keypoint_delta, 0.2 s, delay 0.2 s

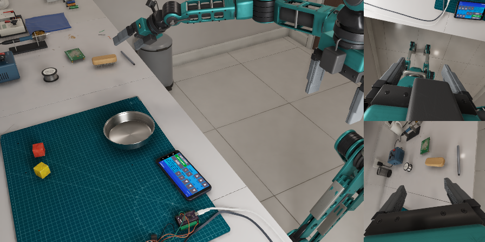R -195 593 1137, -77 60 21, 57 52 64, 94. L 280 401 536, 0 100 0, -45 0 89, 94. Camera 726, 0 64 77, 100 1 0

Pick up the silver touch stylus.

R493496506511528549534468562 L500500500
